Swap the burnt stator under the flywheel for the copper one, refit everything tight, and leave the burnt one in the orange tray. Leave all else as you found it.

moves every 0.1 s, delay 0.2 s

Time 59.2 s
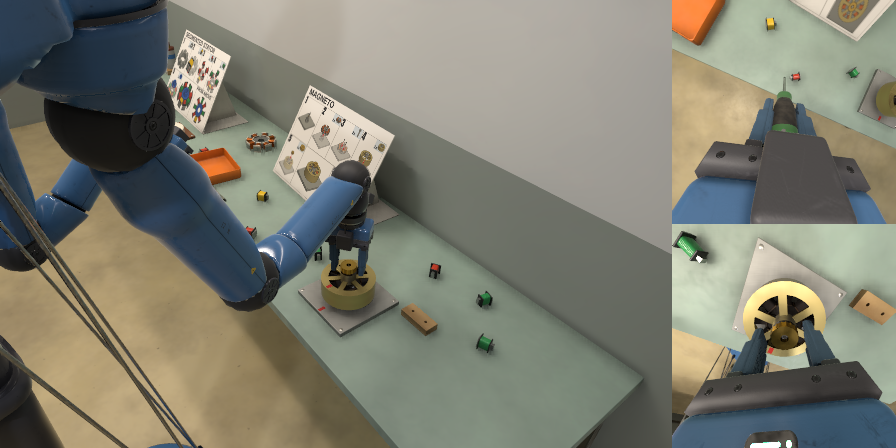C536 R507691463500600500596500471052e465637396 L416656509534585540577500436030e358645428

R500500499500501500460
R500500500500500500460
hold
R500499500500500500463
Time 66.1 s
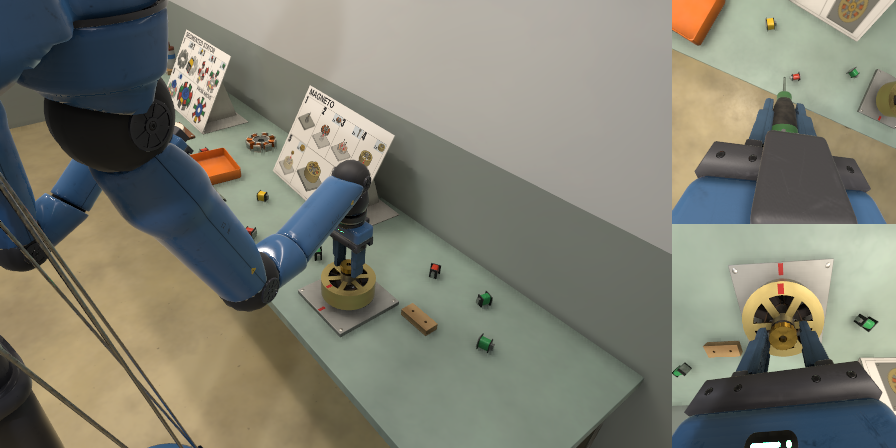C536 R506690464500600500439500580043e465637396 L416656509534585540577500436030e358645428

R500500500500554500500
R500499499500554500500
R500499499500554500500
R499500500500554500500
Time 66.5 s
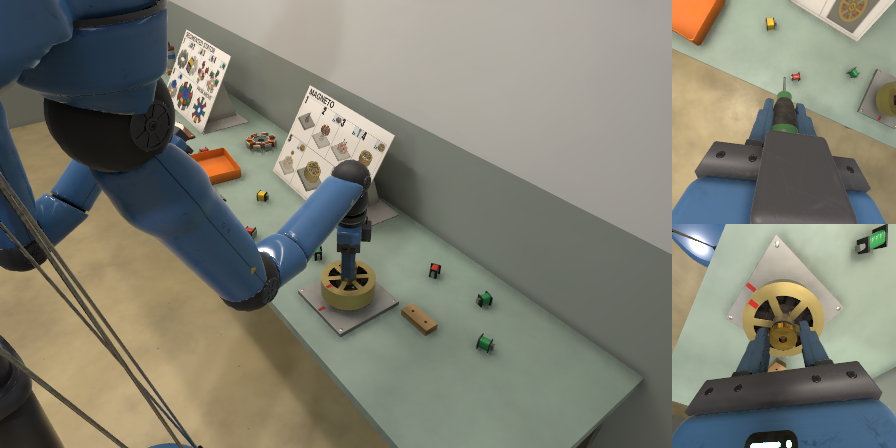C536 R507690464500600500527500596043e465637396 L416656509534585540577500436030e358645428

R499500500500550500500
R500500500500531500500
R500500499500511500500
hold
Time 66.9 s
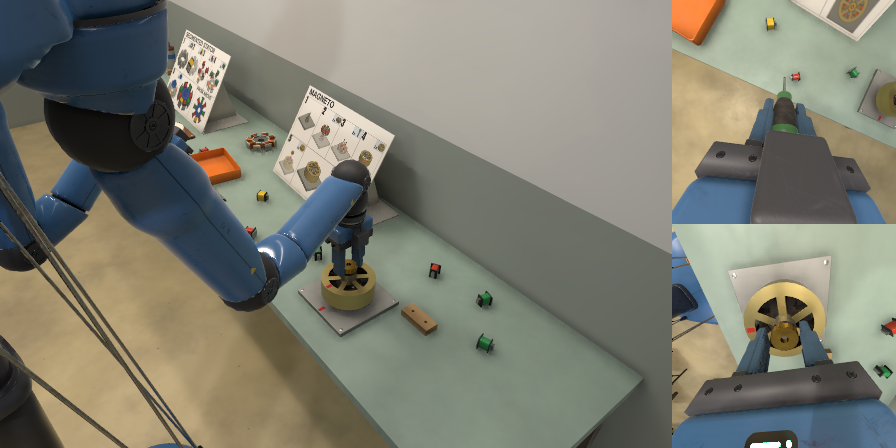C536 R507690464500600500583500556043e465637396 L416656509534585540577500436030e358645428

R500499500500500500460
R500499500500499500460
R500500500500499500460
hold
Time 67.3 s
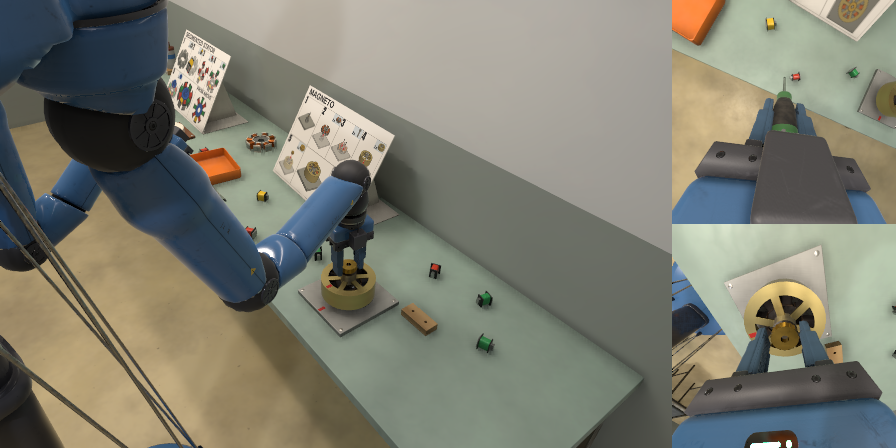C536 R507690464500600500588500548043e465637396 L416656509534585540577500436030e358645428

R499500500500500500490
R499500500500500500490
R499500500500500500490
hold
hold
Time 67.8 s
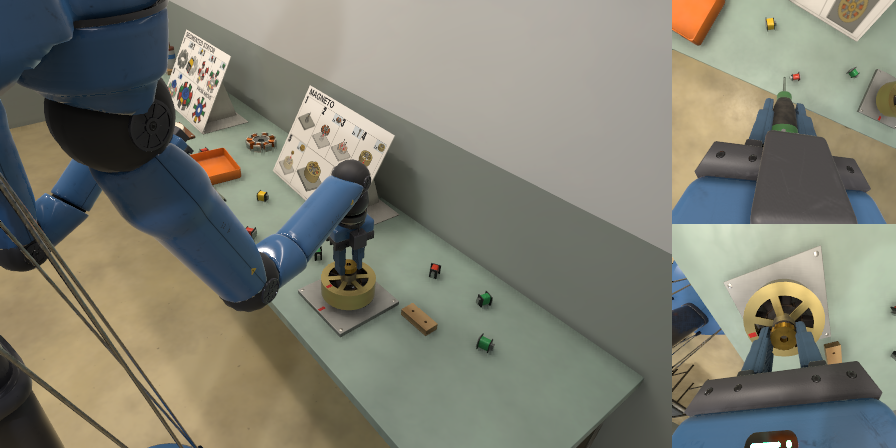C536 R507690464500600500587500548034e465637396 L417656509534585540577500436030e358645428

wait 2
R499500500500477500500
R499500500500454500500
R499500500500447500500
R499500500500446500500
R499500500500445500500
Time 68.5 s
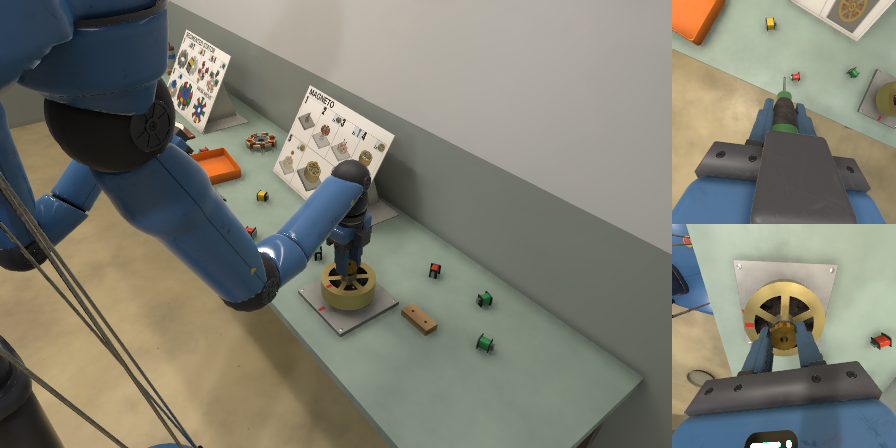C536 R507690464500600500558500581034e465637396 L417656509534585540577500436030e358645428

R500500500500446500500
R500500500500446500500
R500500501500446500500
R500500501500446500500
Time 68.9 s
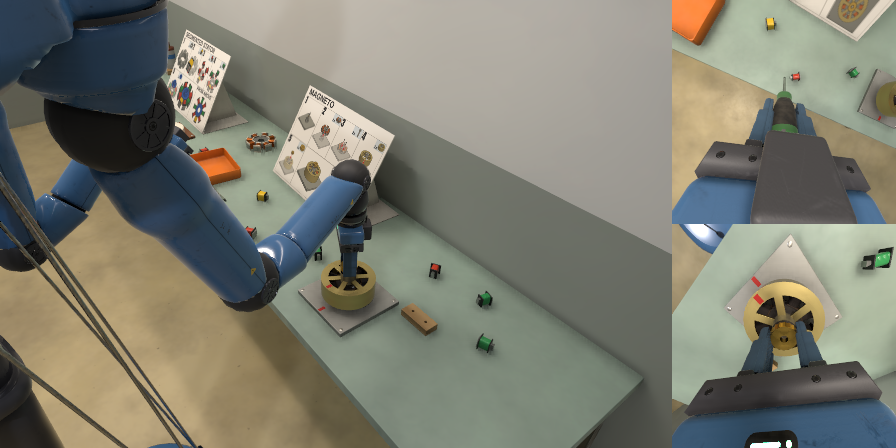C536 R507690464500600500470500595034e465637396 L416656509534585540577500436030e358645428

R500500501500446500500
R500500501500446500500
R499500501500446500500
R499500501500446500500
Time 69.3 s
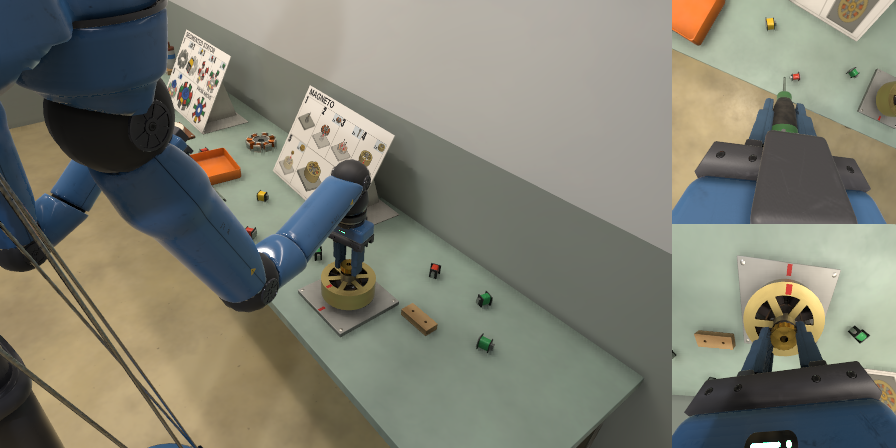C536 R506690464500600500414500552034e465637396 L417656509534585540577500436030e358645428

R499500501500446501500
R499500501500446500500
R499500501500446500500
R499500501500446501500
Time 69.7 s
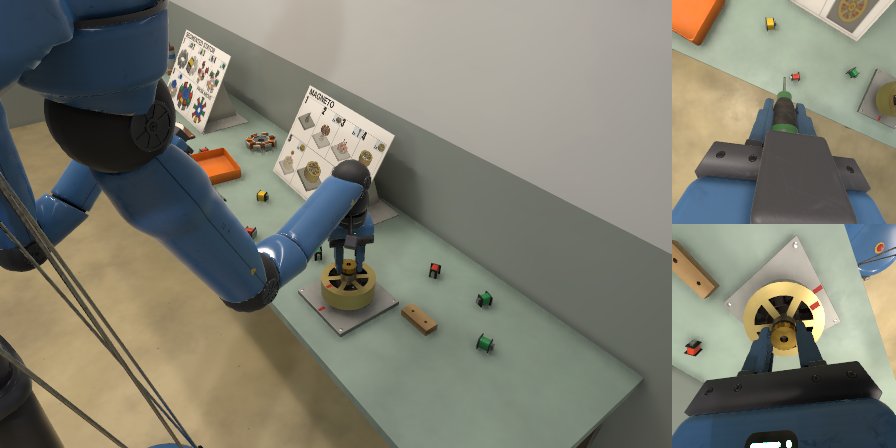C536 R507690463500600500404500472034e465637396 L417656509534585540577500436030e358645428

R498500501500446501500
R498500501500446500500
R498500501500445501500
R498500501500446501500
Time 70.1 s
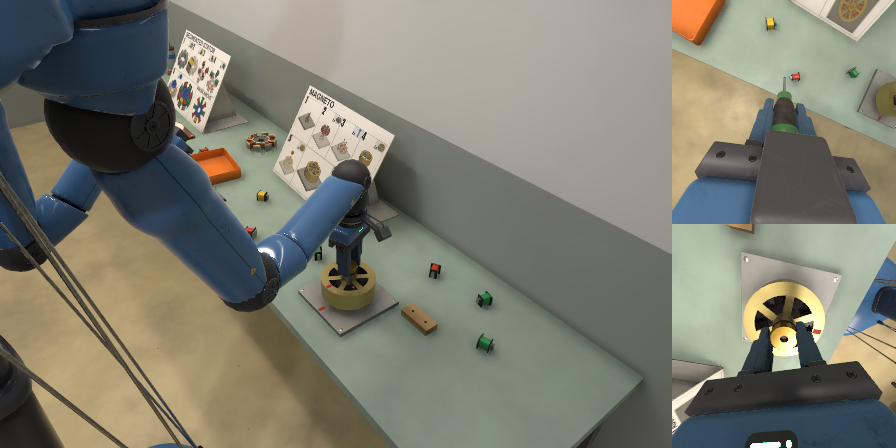C536 R507690463500600500455500411034e465637396 L417656509534585540577500436030e358645428

R498500501500446500500
R498500501500446500500
R498500501500450501515
R498500500500469501509
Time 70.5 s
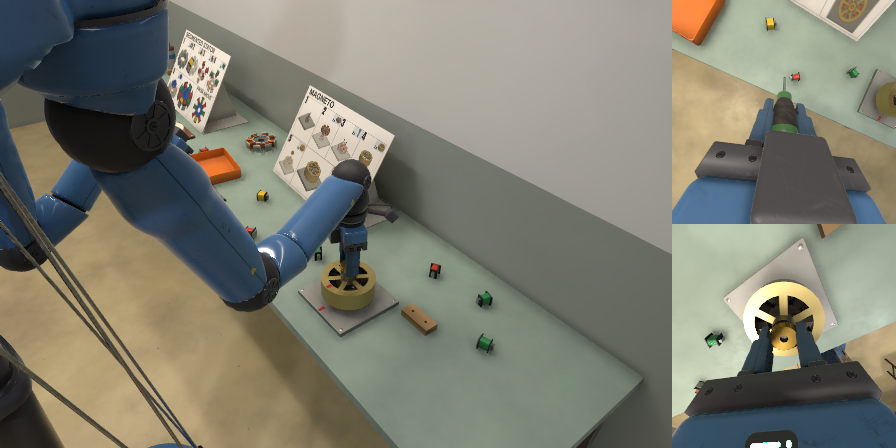C536 R507690463501600500536500407034e465637396 L417656509534585540577500436030e358645428

R498500500500489500500
hold
R499499500500504500500
R500499500500523500500
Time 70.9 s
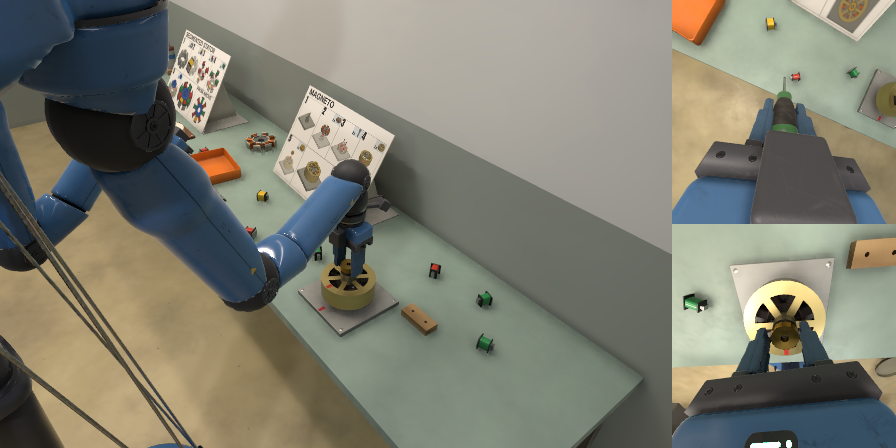C536 R507690463500600500568500427043e464637396 L416656509534585540577500436030e358645428

R501500500500543500500
R501500500500552500500
R500500500500554500500 L500500500
R499499500500554500500
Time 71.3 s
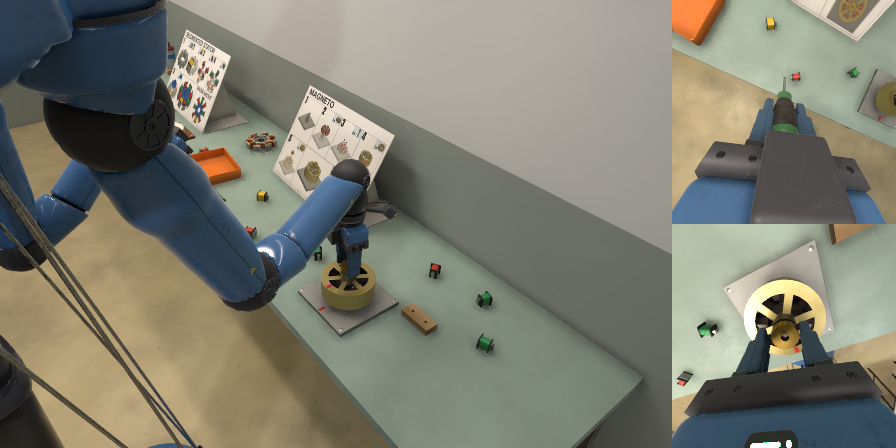C536 R507690463500600500530500405043e464637396 L416656509534585540577500436030e358645428

R499499500500554500500
R500500499500554500500
R500500499500554500500
R500500500500554500500
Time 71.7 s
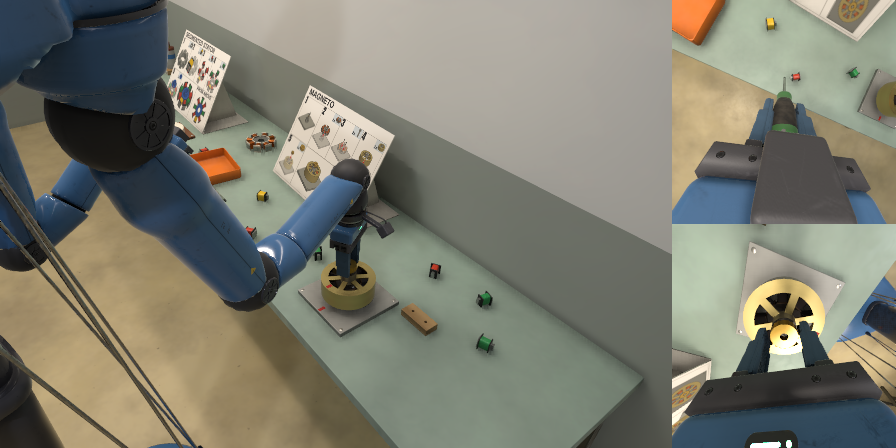C536 R506690464500600500450500413043e465637396 L416656509534585540577500436030e358645428

R500500500500554500500
R500500500500554500500
R500500500500554500500
R500499500500554500500
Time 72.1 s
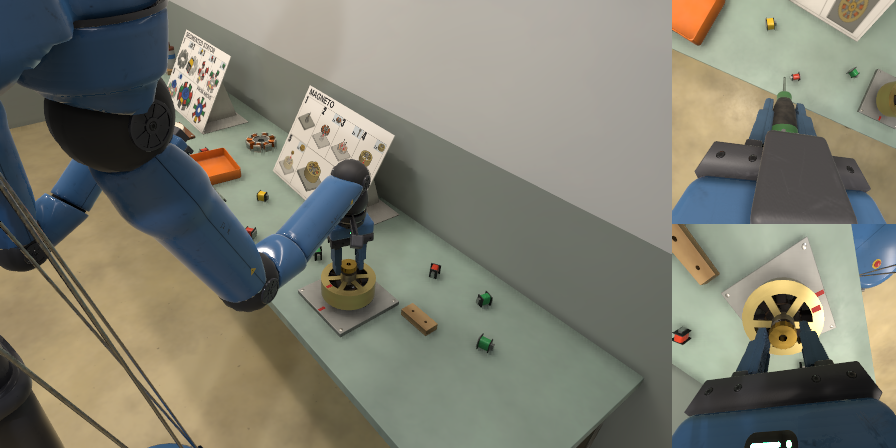C536 R506690464500600500402500478043e464637396 L417656509534585540577500436030e358645428

R500499499500554500500
R500500499500553500500
R500500500500554500500
R500499500500554500500
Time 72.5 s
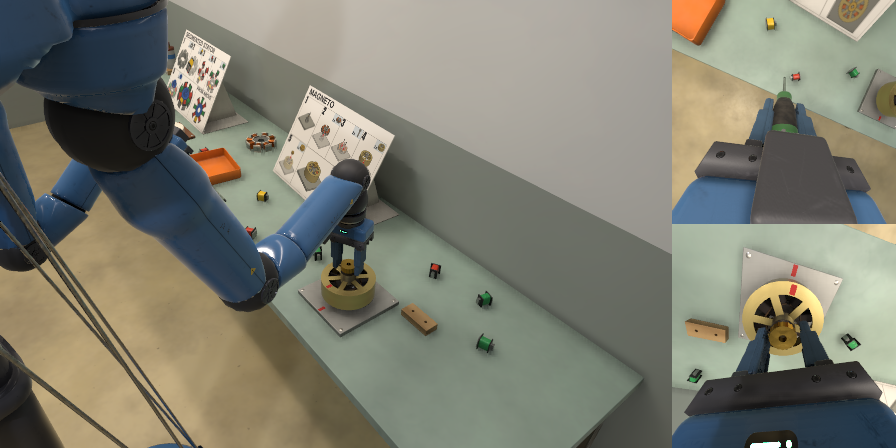C536 R506690464500600500418500557043e464637396 L416656509534585540577500436030e358645428

R500499500500554500500
R500500500500554500500
R500500500500554500500
R500500500500554500500
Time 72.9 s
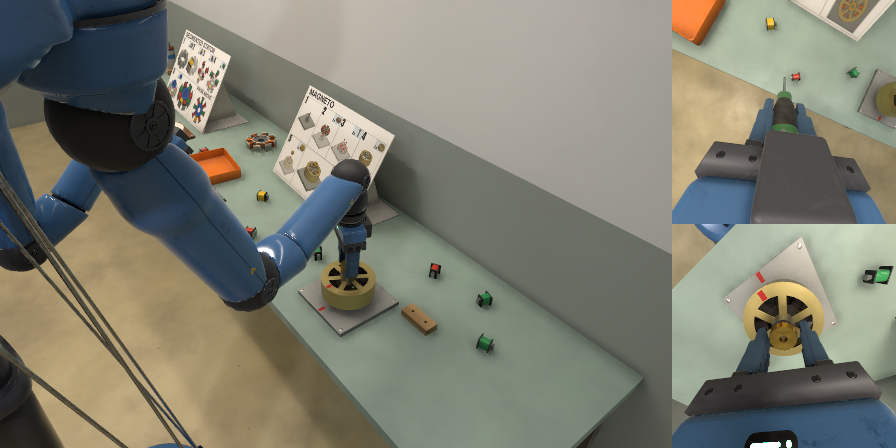C536 R507690464500600500486500599043e465637396 L416656509534585540577500436030e358645428

R500500500500554500500
R500499500500554500500
R500499500500550500500
R500500500500531500500
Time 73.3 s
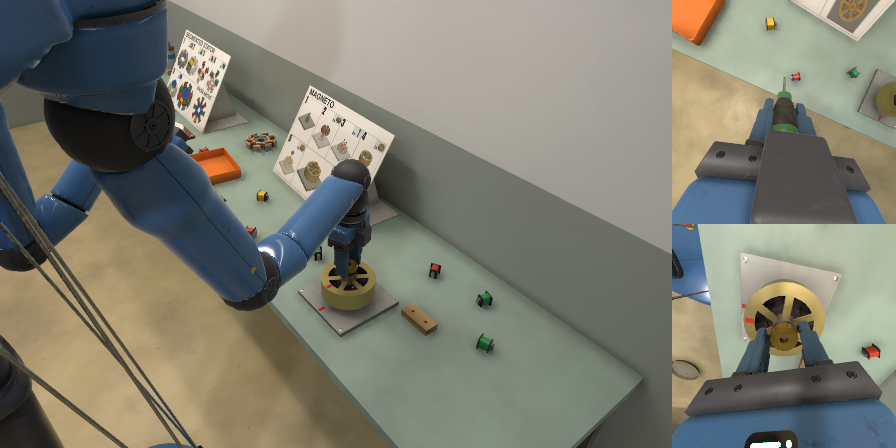C536 R507690464500600500564500577043e465637396 L416656509534585540577500436030e358645428

hold
hold
R500499499500500499460
R499499499500500499460
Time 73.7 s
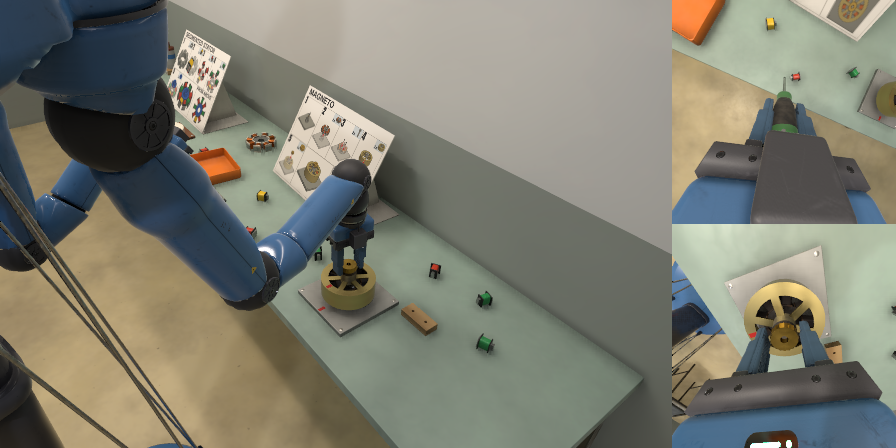C536 R507690464500600500588500548043e465637396 L416656509534585540577500436030e358645428

R499500500500500500460
R500500500
R500500500500500500464
hold
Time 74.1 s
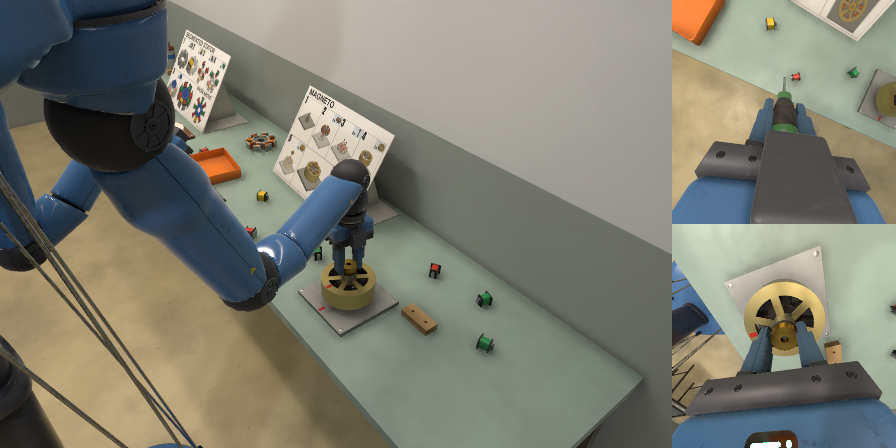C536 R507690464500600500588500548035e465637396 L417656509534585540577500436030e358645428

hold
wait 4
R499500499500477501500
R499500499500454501500
R499500499500446500500
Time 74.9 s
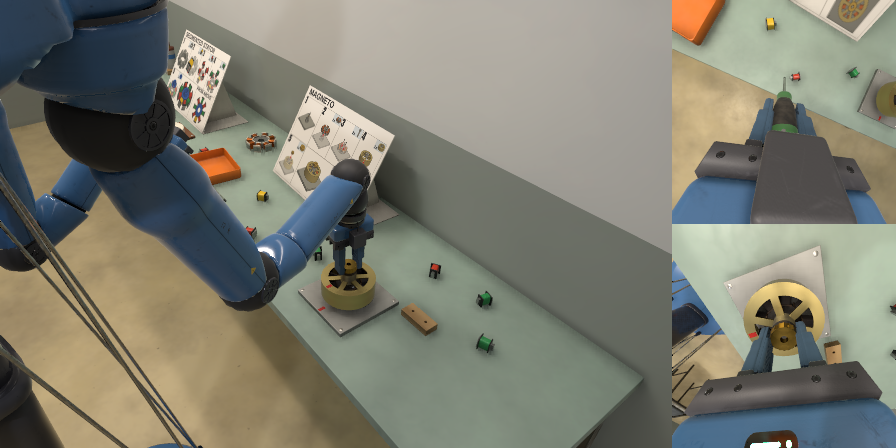C536 R507690464500600500585500552034e465637396 L417656509534585540577500436030e358645428

R499500500500446500500
R500500500500446501500
R500500500500446501500
R500500500500446500500
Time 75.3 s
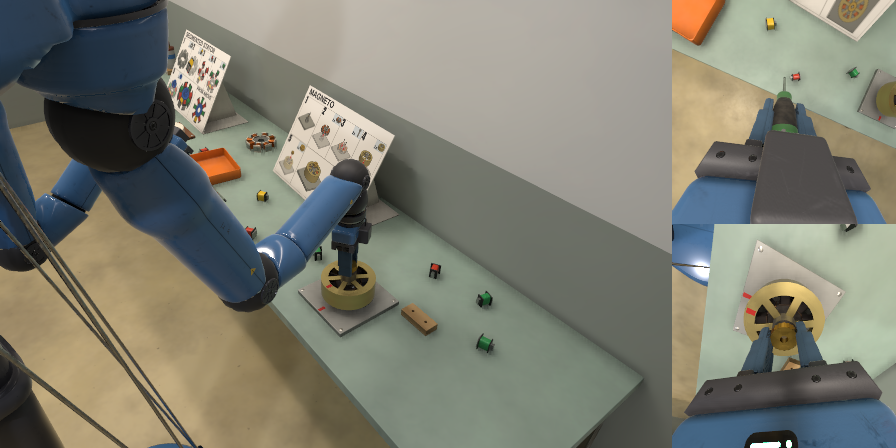C536 R507690464500600500521500598034e464637396 L417656509534585540577500436030e358645428

R500500501500446500500
R500500501500446500500
R500500501500446500500
R500500501500446500500
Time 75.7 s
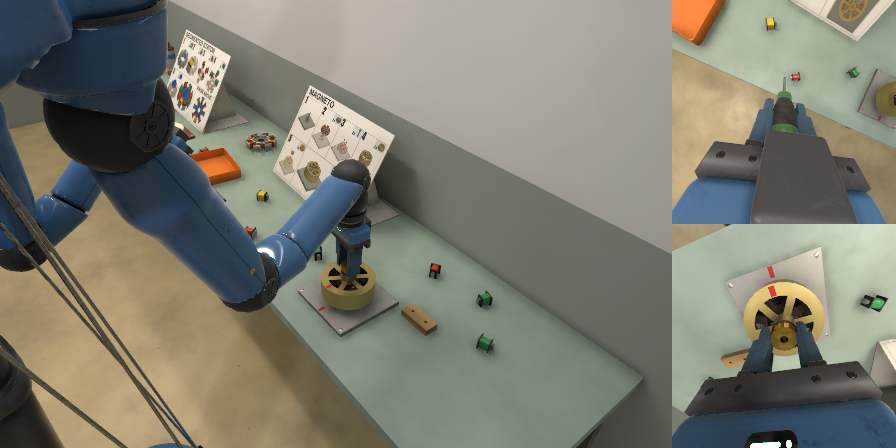C536 R506690464500600500442500582034e465637396 L417656509534585540577500436030e358645428

R500500501500446500500
R499500501500446500500
R499500502500446500500
R499500502500446500500
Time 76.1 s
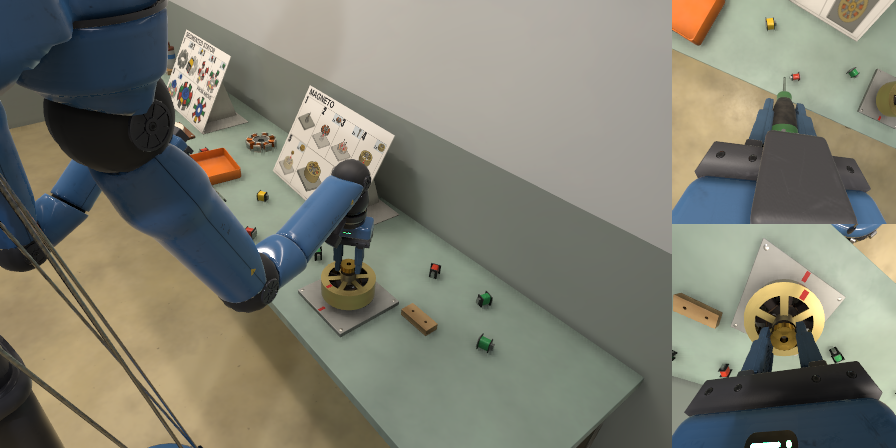C536 R506690463500600500401500513034e465637396 L417656509534585540577500436030e358645428

R498500502500445500500
R498500501500446500500
R498500501500446500500
R498500501500446501500
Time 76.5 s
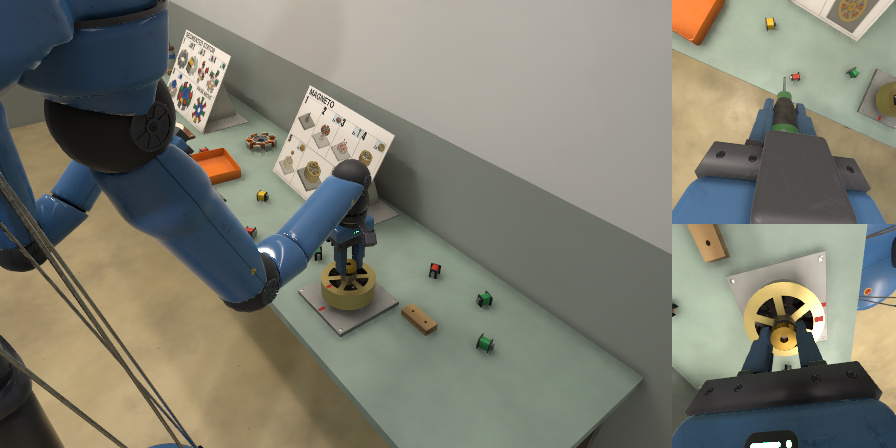C536 R507690463500600500423500436034e465637396 L417656509534585540577500436030e358645428

R498500501500446501500
R497500501500445500500
R497500501500446500500
R497500500500446501500
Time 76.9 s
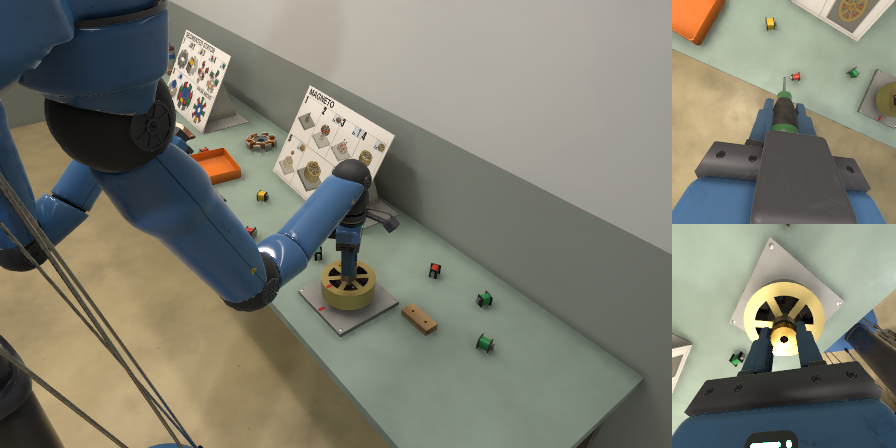C536 R507690463500600500495500400034e465637396 L417656509534585540577500436030e358645428

R497500500500449501514
R497500500500469501509
R498500500500489501500
R499499500500498500500
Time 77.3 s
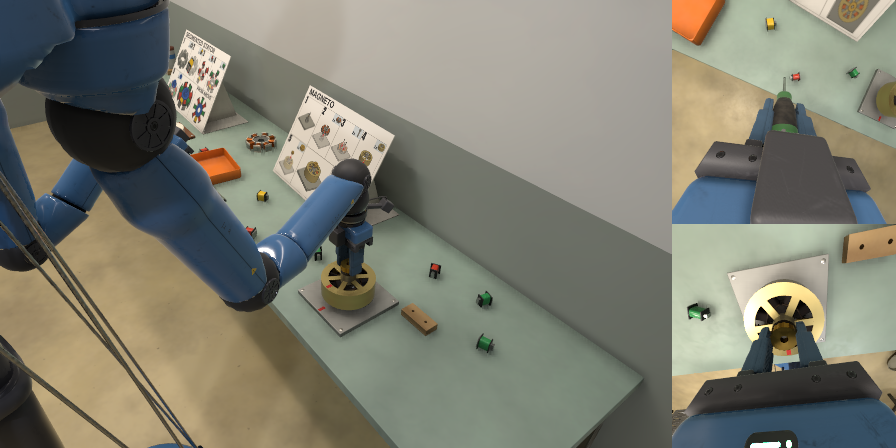C536 R507690463501600500565500424035e465637396 L417656509534585540577500436030e358645428

hold
hold
R501500500500504500500
R500500500500523500500
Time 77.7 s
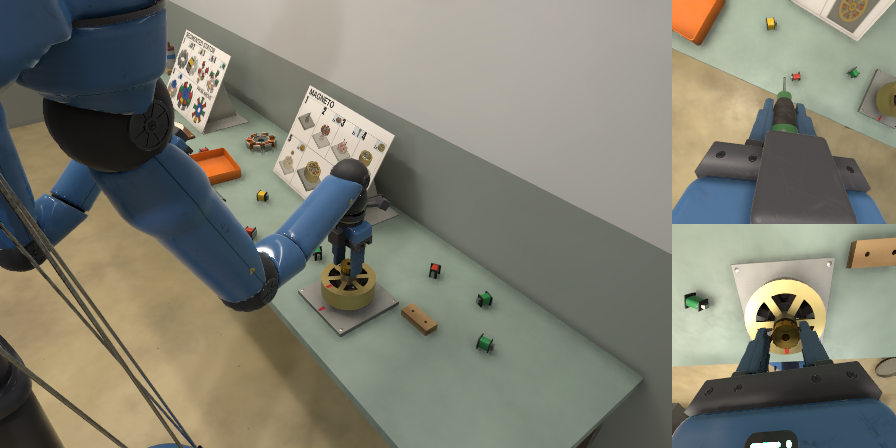C536 R507690463500600500568500427043e464637396 L416656509534585540577500436030e358645428

R500500500500544500500
R500499499500552500500
R500499499500553500500
R500500500500554500500
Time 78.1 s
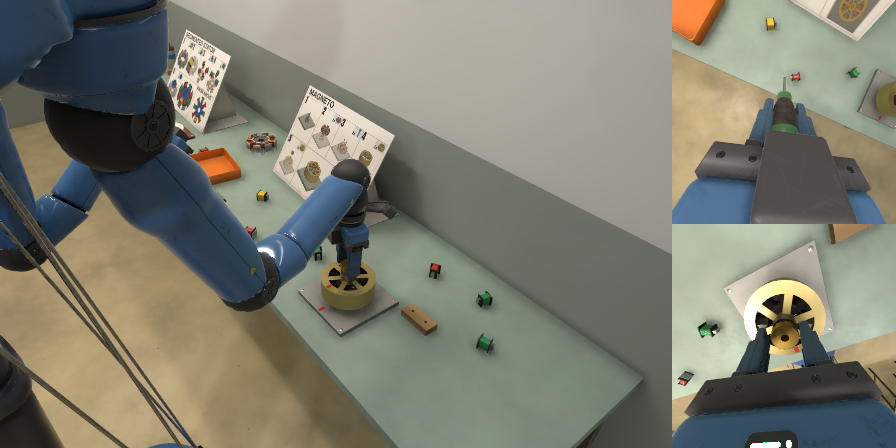C536 R507690463500600500530500404043e464637396 L416656509534585540577500436030e358645428

R500500500500554500500
R500500500500554500500
R500500500500554500500
R499500500500554500500
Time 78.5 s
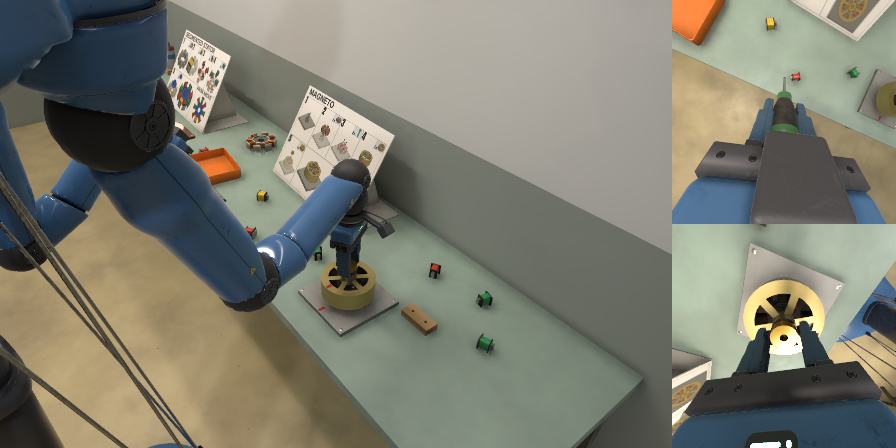C536 R506690463500600500441500419043e464637396 L417656509534585540577500436030e358645428

R499499500500554500500
R500499500500554500500
R500500500500554500500
R500500500500554500500
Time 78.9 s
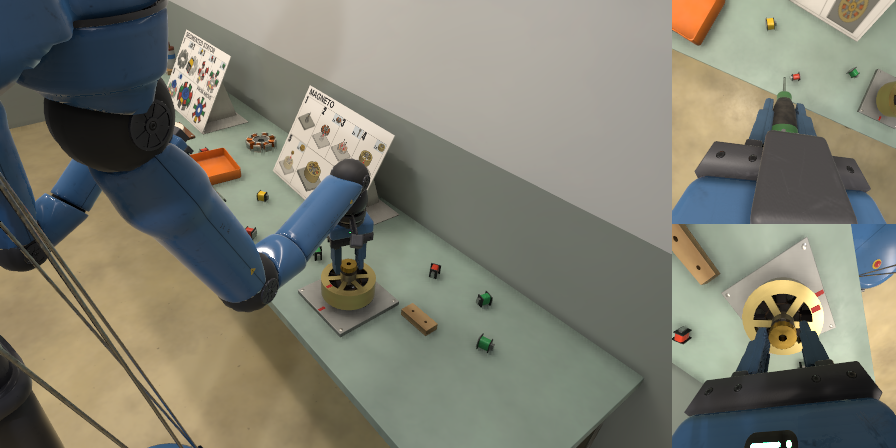C536 R506690464500600500402500478043e464637396 L416656509534585540577500436030e358645428

R500500500500554500500
R500500500500554500500
R500499499500554500500
R500499499500554500500
